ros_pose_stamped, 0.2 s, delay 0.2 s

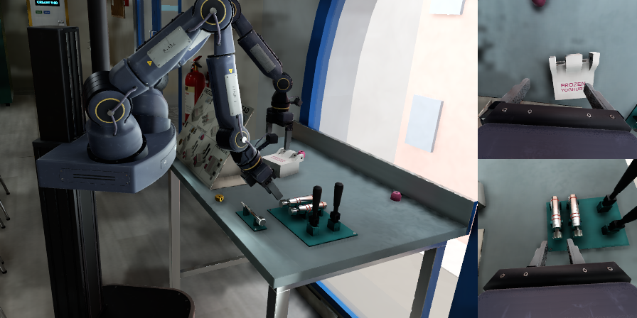R 501 -109 73, 54 30 -78, 49 -87 0, 38. L 518 295 103, 0 0 -100, 55 -84 0, 110. Base. Camera 449 -1210 563, -5 94 -34, 100 6 4
right_pose: {position: {x: 0.5008, y: -0.1088, z: 0.0734}, orientation: {x: -0.914, y: -0.238, z: -0.318, w: 0.082}}
right_gripper: {position: 0.0378}
left_pose: {position: {x: 0.5184, y: 0.2952, z: 0.1027}, orientation: {x: -0.959, y: -0.285, z: 0.001, w: 0.000}}
left_gripper: {position: 0.1100}
base: {forward: 0.0000, left: 0.0000, turn_left: 0.000}

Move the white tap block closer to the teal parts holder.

right_pose: {position: {x: 0.5007, y: -0.1090, z: 0.0733}, orientation: {x: -0.914, y: -0.238, z: -0.318, w: 0.082}}
left_pose: {position: {x: 0.5340, y: 0.2579, z: 0.1029}, orientation: {x: -0.928, y: -0.372, z: 0.000, w: -0.001}}
base: {forward: 0.0000, left: 0.0000, turn_left: -0.001}
